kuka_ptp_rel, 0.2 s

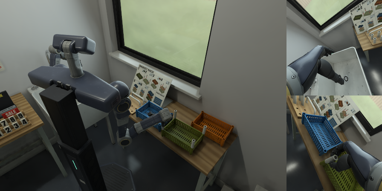R joints 34 4 15 110 34 -96 -58, 362 -359 142, 1 1 -100, 96 29 1, 13, tips 15 32 124, 25 61 125, 6 59 125, -10 43 56, -22 42 51. L joints 75 58 -27 107 61 -115 -5, 380 444 400, 0 0 -100, -100 0 0, 96, tips 15 12 123, 21 -106 124, 4 -106 125, -13 -107 122, -28 -104 102. Torso joints 650. Base. Camera -513 -695 1138, 68 39 -62, 48 -88 -3

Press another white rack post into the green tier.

R: GRIP(19.1)
R: SET_thumb({thumb_x -0.1, thumb_y -2.7, thumb_z 0.1})
R: SET_index({index_x 0.3, index_y 2.8, index_z 0.2})
R: SET_middle({middle_x 0.0, middle_y 2.5, middle_z 0.2})
